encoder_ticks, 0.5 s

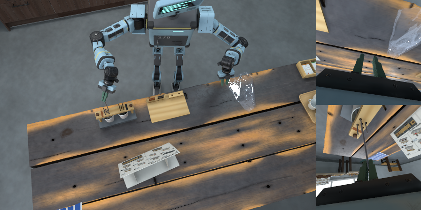R joints 114 60 -89 89 55 -72 60, 642 -464 1116, 63 -31 -72, 44 90 -1, 5. L joints 44 60 -13 122 58 -104 47, 447 406 1003, 33 9 -94, -25 97 0, 26. Torso joints 470. Base. Camera 1390 -88 2741, -40 0 -92, -1 100 0
3349,2730,1034,3066,2679,1230,2726,5,2554,2733,1896,3433,2703,868,2586,26,470,0,0,2048

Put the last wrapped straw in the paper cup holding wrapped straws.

3347,2732,1035,3072,2677,1229,2730,0,2555,2732,1895,3432,2703,867,2586,26,469,0,0,2048
